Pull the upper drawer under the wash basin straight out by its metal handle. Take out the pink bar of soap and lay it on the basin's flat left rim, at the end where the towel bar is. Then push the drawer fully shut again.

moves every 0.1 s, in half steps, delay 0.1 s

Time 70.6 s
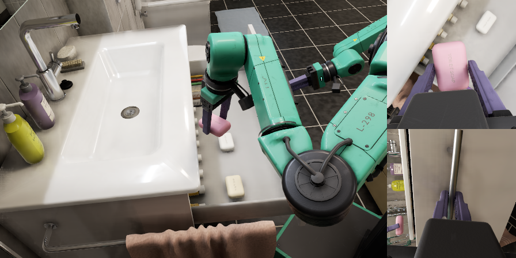C545 R559659450406535493535594502010e672595466 L498628380488598517566496575053e535588305

L422478452500464504500
L419490448500464504500
L423498447500464504500
L428500449500464504500
L434502451500464504500
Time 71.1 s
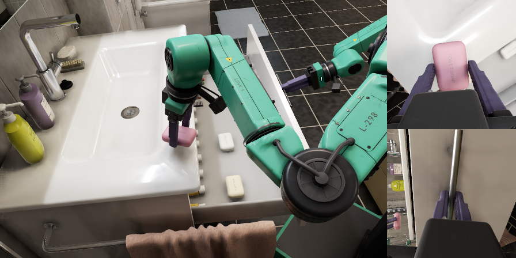C545 R559659450406535493535594502010e672595466 L476625367481597512537496593053e534587305

L440504455500464504500
L444504461500464504500
L450508462500466504500
L456512468500470504500
L465518472500474502500
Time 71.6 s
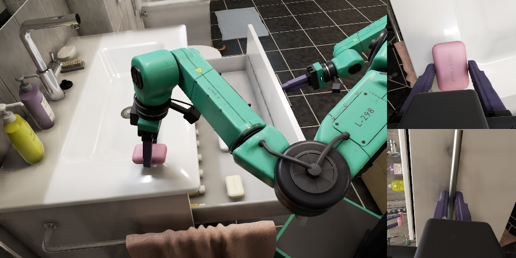C545 R559659450406535493535594502010e672595466 L462627357477597506508496600053e532585307

L475524481502480502500
L485526487500488502500
L496522492500494502500
L500516498
L502508500
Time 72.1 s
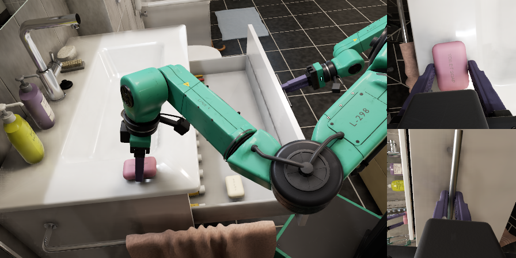C545 R559659450406535493535594502010e672595466 L456634353475597504494495600053e532587308

L502500500500500500500
hold
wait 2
R498496500 L502498500500500500514
R492496500
R478496499
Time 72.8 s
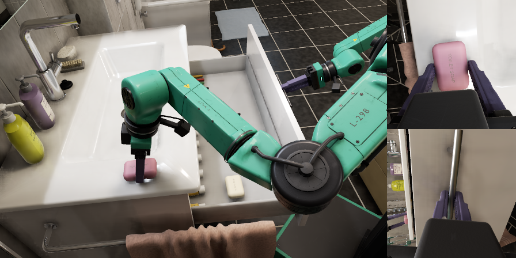C545 R559659450406535493535594502010e672595466 L456635353475597503494495600053e532587309

R464496498
R448496496
R438496497 L500498500
R426496495 L500480500
R418494496 L502456500
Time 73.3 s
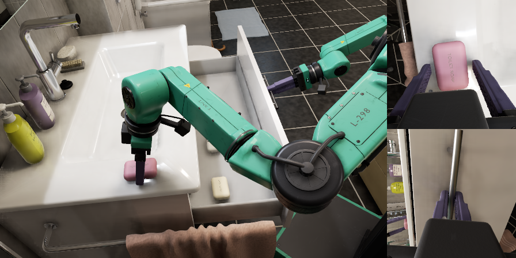C545 R546659449406534493534594502010e664601466 L456634353475597503494495600067e531587309

R412494494 L506436500
R408494494 L510428500
R406494494 L516430499
R406494494 L520436499
R406494494 L520448499
